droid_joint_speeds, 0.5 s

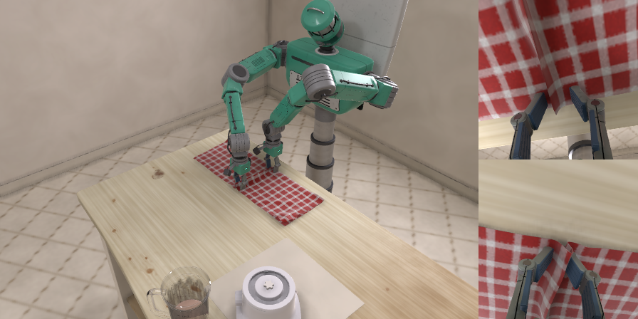R joints 93 -8 58 58 -69 -65 60, 562 40 923, 0 0 -100, 0 -100 0, 17. L joints 116 -4 41 110 -74 -36 94, 375 33 923, 0 0 -100, 0 -100 0, 35. Torso joints 420. Base. Camera 1409 1129 2040, -50 -64 -58, -78 62 -2

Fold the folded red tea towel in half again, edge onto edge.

[0.00, 0.00, -0.01, 0.00, 0.00, 0.00, 0.01, 0.94, 0.01, -0.01, -0.01, 0.01, -0.02, 0.02, 0.03, 0.87, 0.000, 0.000, 0.000, 0.000]
